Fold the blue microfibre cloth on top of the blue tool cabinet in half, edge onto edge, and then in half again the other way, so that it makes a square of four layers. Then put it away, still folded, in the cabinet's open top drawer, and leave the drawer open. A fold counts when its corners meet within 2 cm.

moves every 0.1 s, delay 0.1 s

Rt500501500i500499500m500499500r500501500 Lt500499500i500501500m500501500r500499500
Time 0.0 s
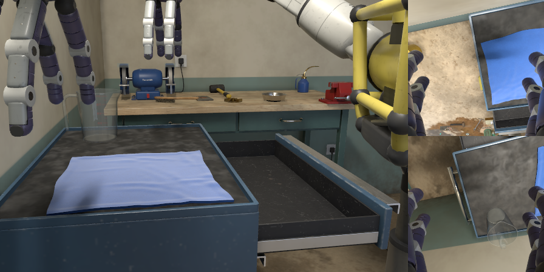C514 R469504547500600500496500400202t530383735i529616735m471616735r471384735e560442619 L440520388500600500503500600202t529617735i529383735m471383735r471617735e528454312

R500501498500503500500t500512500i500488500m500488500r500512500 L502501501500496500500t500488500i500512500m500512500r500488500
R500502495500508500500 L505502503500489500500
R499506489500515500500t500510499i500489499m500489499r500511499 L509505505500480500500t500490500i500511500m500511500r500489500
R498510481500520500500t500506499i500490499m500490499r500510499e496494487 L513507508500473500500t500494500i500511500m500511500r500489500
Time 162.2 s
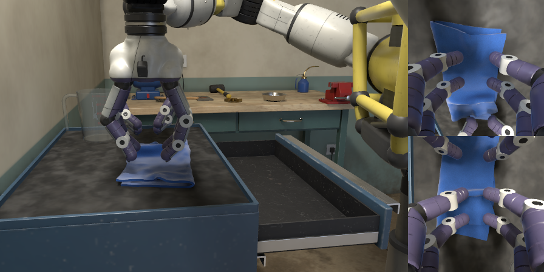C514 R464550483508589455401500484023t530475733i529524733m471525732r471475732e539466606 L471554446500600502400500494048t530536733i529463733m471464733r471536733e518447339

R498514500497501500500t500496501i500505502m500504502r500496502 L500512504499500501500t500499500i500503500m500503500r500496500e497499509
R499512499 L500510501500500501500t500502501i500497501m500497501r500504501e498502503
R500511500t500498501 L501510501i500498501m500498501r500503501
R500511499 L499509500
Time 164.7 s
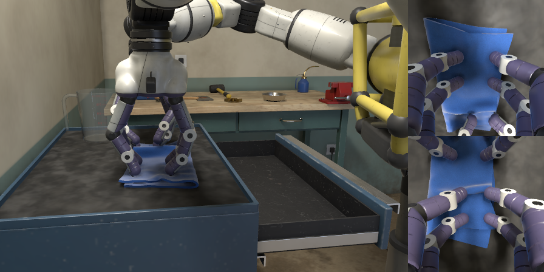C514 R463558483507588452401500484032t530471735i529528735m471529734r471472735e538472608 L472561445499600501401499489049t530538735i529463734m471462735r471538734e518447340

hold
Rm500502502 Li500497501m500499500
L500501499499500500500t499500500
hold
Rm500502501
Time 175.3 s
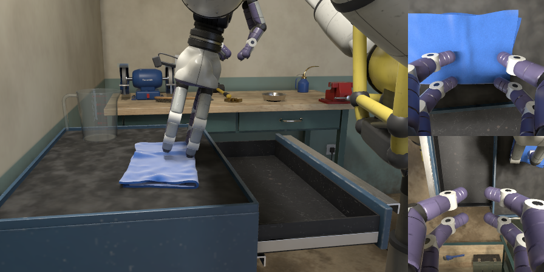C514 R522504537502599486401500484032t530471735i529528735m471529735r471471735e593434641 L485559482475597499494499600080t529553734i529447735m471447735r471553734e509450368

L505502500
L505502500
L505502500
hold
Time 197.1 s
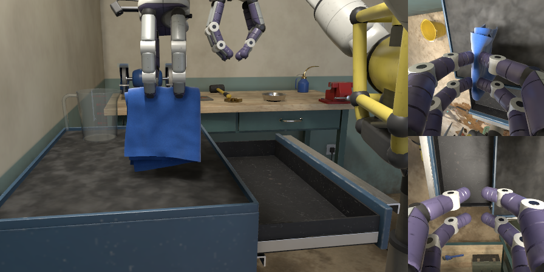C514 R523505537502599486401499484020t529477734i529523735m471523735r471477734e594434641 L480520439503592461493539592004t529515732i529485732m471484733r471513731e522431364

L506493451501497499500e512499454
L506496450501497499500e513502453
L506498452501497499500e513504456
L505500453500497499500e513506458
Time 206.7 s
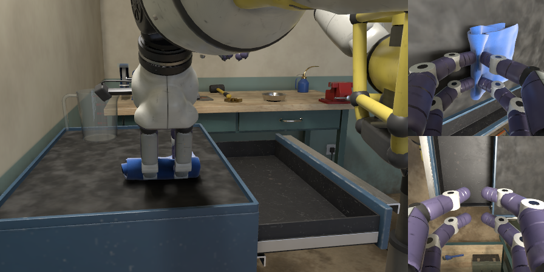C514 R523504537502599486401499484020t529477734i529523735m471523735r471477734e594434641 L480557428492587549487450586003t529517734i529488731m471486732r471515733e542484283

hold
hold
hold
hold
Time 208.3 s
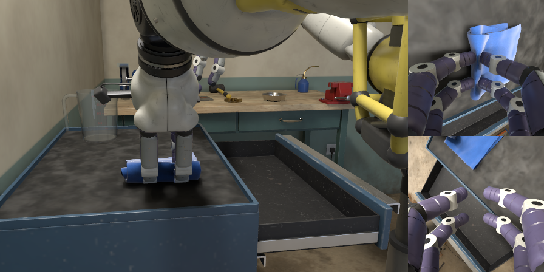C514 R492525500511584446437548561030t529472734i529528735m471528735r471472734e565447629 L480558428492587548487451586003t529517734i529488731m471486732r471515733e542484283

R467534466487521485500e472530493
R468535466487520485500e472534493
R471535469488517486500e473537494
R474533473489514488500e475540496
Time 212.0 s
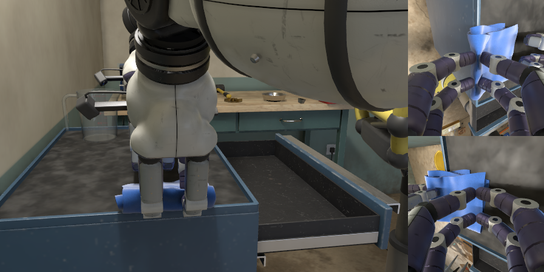C514 R475554426509584446488554583000t529489734i529511735m471511734r471488734e529467570 L487556388492587549486451586003t529517734i529488731m471486732r471515733e573500262

R498512487t500493500i500507500m500507500r500494500
R499510492500502500500
R499505497t500498500i500502500m500502500
hold
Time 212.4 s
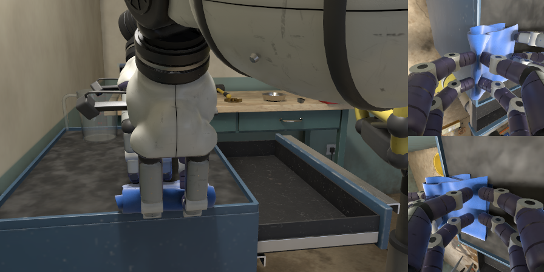C514 R474558422509584447493554584010t529482734i529518735m471517734r471483734e528469566 L487556388492587549486451586003t529517734i529488731m471486732r471515733e573500262

R500500500500500500500t500501500r500500501
Ri500499500r500501500
R500500499t500501500r500501500
R501500499
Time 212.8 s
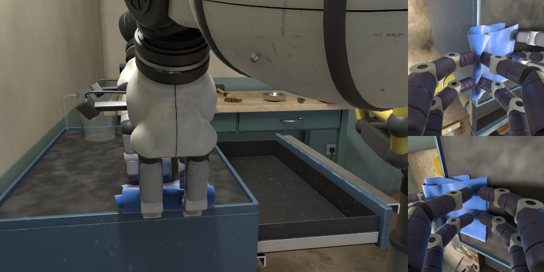C514 R474559422509584447493554584009t529483734i529517735m471517734r471483735e528469566 L487556388492587549486451586003t529517734i529488731m471486732r471515733e573500262

R500502500
R500503500
R500503500
R500502500
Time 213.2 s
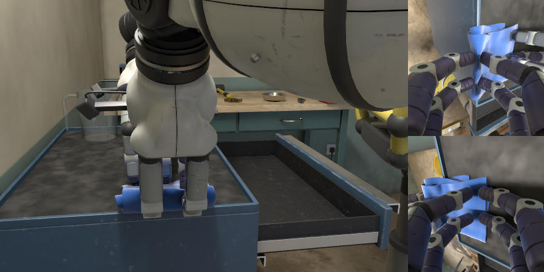C514 R474559422509584447493554584008t529483734i529517734m471517734r471483734e527469566 L487556388492587549486451586003t529517734i529488731m471486732r471515733e573500262

R500502500
R500503500
R500503500
R500503500
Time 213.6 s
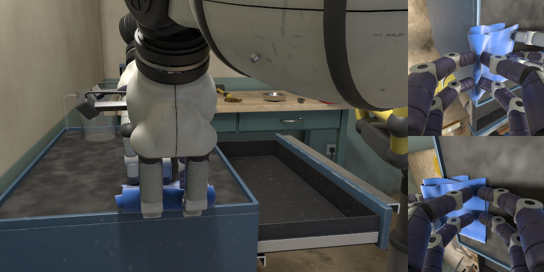C514 R474560422509584447493554584007t529483734i529516734m471517734r471483734e527470566 L487556388492587549486451586003t529517734i529488731m471486732r471515733e573500262

R500503500i500502501m500500501
R500503500
R500500500i500503501
Ri500504502
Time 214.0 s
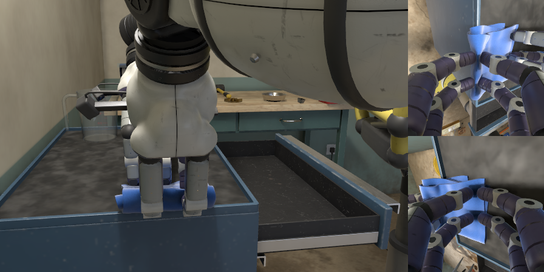C514 R474560422509584447493554584006t529483734i529514734m471515734r471483734e527470566 L487556388492587549486451586003t529517734i529488731m471486732r471515733e573500262

Rm500502501
Ri500504502
Ri500504501
Ri500505501
Rm500502500
R501502496i500505502 L500495499
R503502491499499501500 L500486499
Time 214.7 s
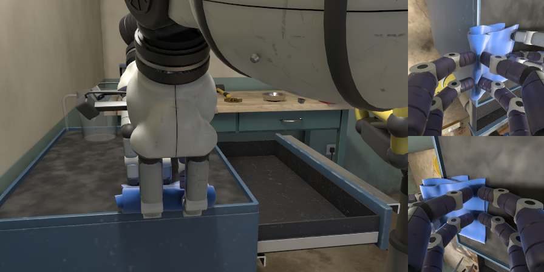C514 R474560422509584447493554584008t529483734i529516734m471516734r471483734e527470566 L487556388493587549486451586003t529517734i529488731m471486732r471515733e573500262

R504503484m500502501 L501480495499500500500
R504503479 L501479492
R504503475 L501480489499500499500
R504503474 L501479489498500499500
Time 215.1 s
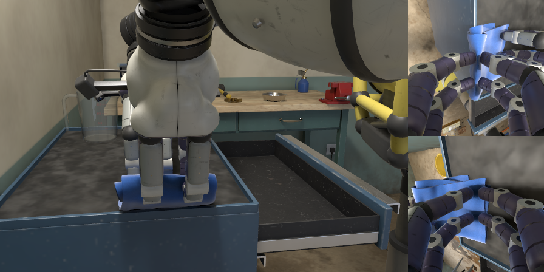C514 R475560415508584446492554583008t529483734i529517734m471517735r471483734e526471560 L488547386492587548486451586003t529517734i529488731m471486732r471515733e574499262

R505503475e501498479 L501481490
R505502476i500505502e501498479 L502482490
R504502477 L502487488
R503503479 L501490489
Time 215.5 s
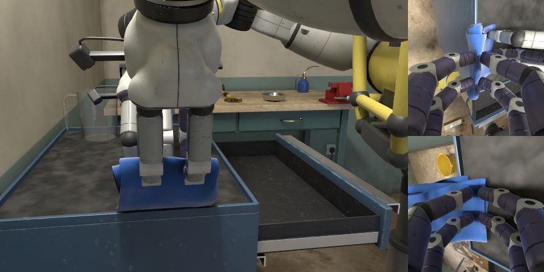C514 R477560405509584446492554584008t529483734i529517734m471517735r471483734e527471551 L488539381492588546486453587003t529517734i529488731m471486732r471515733e575498262

R502503486 L501494493
Ri500504502 L500497497
R500503499 L500499500499500500500
hold
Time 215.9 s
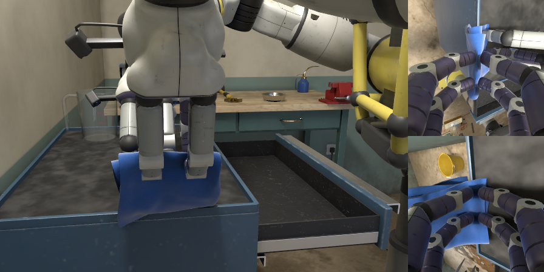C514 R478560400508584446492554584008t529483734i529517734m471517735r471483734e527471548 L489537378493588546486453587003t529517734i529488731m471486732r471515733e576498261

L500500500
Rt500501501
hold
hold
Rr500501501
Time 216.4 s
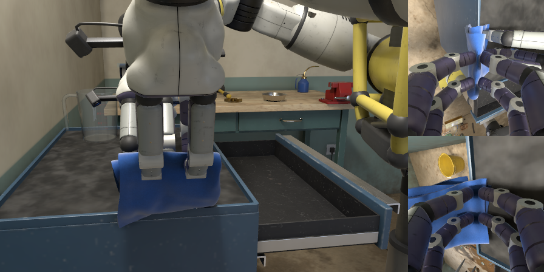C514 R478560400508584446492555583008t529484735i529517735m471517735r471483735e527471548 L489538378493589546486454588003t529517733i529488731m471486732r471515733e575498262

hold
Rt501500499
L500499499499501500500
R500503499499500500500 L499499499497501499500
Rt500499500 L499499500496501499500
Rr500500499 L499500500496502500500
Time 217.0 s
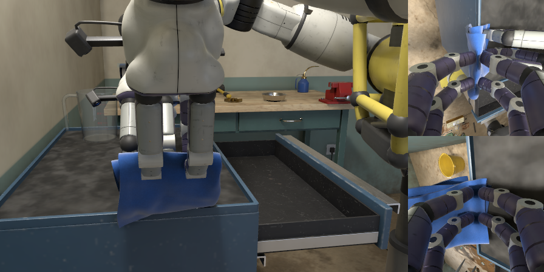C514 R478560400508583445492555583008t530484734i529517735m471517735r471484735e526472549 L489537378494590543487456589003t529517733i529488731m471486732r471515733e573496263

R500503499499500500500 L500500499496502500500
L500500499496502500500
Rt499499500 L499499501496502499500
R500503499499500500500 L500499500496502499500
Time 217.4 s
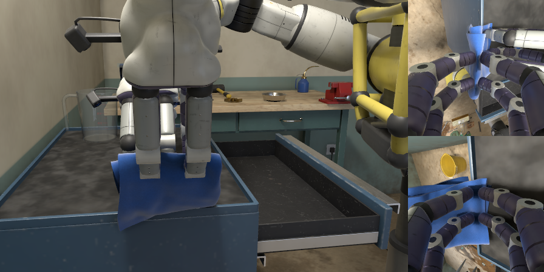C514 R478560400508583444492556582008t530483734i529517735m471517735r471484734e526472549 L489538378495592538489461592003t529517733i529488731m471486732r471515733e570494264

L500500499495501499500
L500500500495502500500e493489505
R500503499499500499500 L500500500496502500500
Rt500500501r500499501 L500500499496502500500
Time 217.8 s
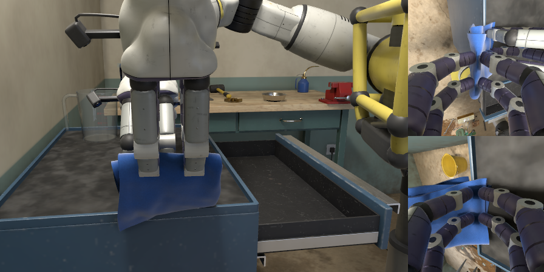C514 R478560400508582444492557582009t529483734i529517735m471517735r471484734e526473550 L489537378497594533491467594003t529517733i529488731m471486732r471515733e567490266

R500503499499500500500 L499500500495502499500
R500503499499500500500t500501500 L499500500495502499500
R500503499 L500500500496502499500
R500503498499500499500 L500500500496502500500i500534482
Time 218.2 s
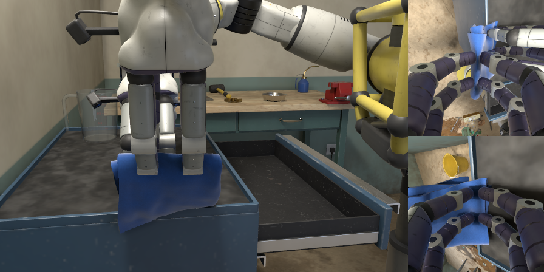C514 R478560400508581442492558581008t529483735i529517735m471517735r471484735e526473551 L489538377499596527493473596003t529517733i529488731m471486732r471515733e564487268

Rr500499500 L500500500497501500500
hold
hold
L500500499
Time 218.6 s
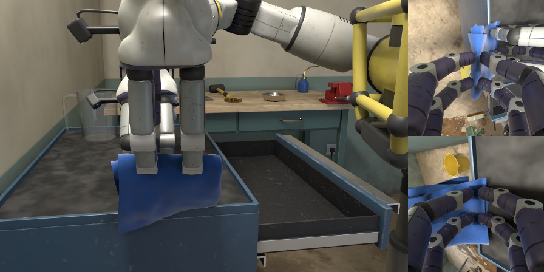C514 R478560399509581442493559581007t529484734i529517735m471517735r471484734e526474551 L489538377499597524494476597003t529517733i529488731m471486732r471515733e562486269

hold
hold
Rr500498500
Rr500498501
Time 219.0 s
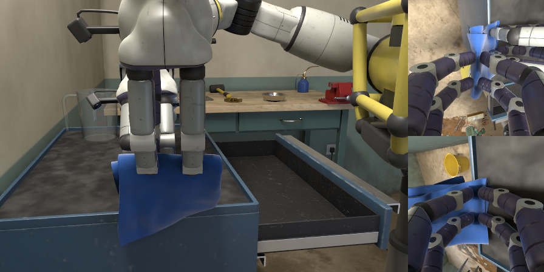C514 R478560399509581442493559581007t529484734i529517735m471517735r471484734e526474551 L489538377499597524494476597003t529517733i529488731m471486732r471515733e562486269

hold
hold
hold
hold
